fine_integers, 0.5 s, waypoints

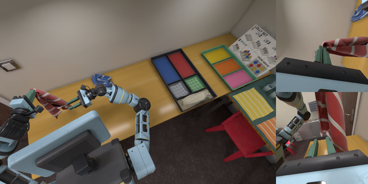R 517 35 1112, -10 99 -14, 100 10 0, 26. L 553 140 1298, 92 -24 -31, -30 8 -95, 2. Base. Camera 59 -185 1943, 41 -22 -89, -40 -92 4
51666,3501,111180,-12348,-13608,-10709,2642,55264,13969,129825,-12722,16501,-12020,241,0,0,0

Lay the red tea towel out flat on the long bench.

51533,5096,110913,-12227,-13688,-10608,2142,55258,13947,129832,-12709,16494,-12031,0,-4,-15,0
